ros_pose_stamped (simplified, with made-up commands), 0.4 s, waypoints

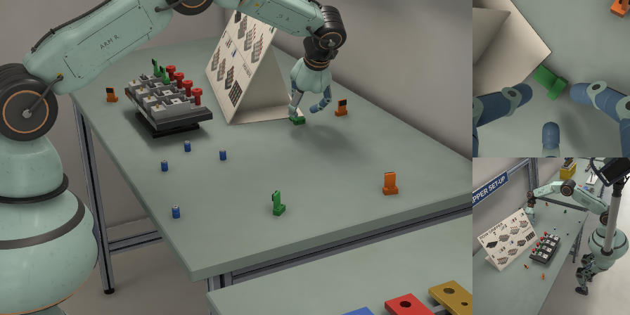R 632 154 54, -1 49 -87, 4 -87 -49, 42, tips 0 -29 147, 25 14 147, -25 14 147. Base. Camera -128 -1337 724, 33 84 -43, 92 -39 -6
pose: {position: {x: 0.6317, y: 0.1542, z: 0.0539}, orientation: {x: -0.967, y: -0.020, z: -0.002, w: 0.253}}
gripper: {position: 0.0416}
thumb: {thumb_x: 0.0000, thumb_y: -0.0287, thumb_z: 0.1467}
index: {index_x: 0.0250, index_y: 0.0141, index_z: 0.1467}
middle: {middle_x: -0.0252, middle_y: 0.0141, middle_z: 0.1471}
base: {forward: 0.0000, left: 0.0000, turn_left: 0.000}

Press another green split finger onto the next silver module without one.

pose: {position: {x: 0.6343, y: 0.1563, z: 0.0510}, orientation: {x: -0.966, y: -0.003, z: 0.000, w: 0.258}}
thumb: {thumb_x: 0.0000, thumb_y: -0.0291, thumb_z: 0.1467}
index: {index_x: 0.0248, index_y: 0.0139, index_z: 0.1466}
middle: {middle_x: -0.0253, middle_y: 0.0141, middle_z: 0.1471}
base: {forward: 0.0001, left: 0.0002, turn_left: 0.000}
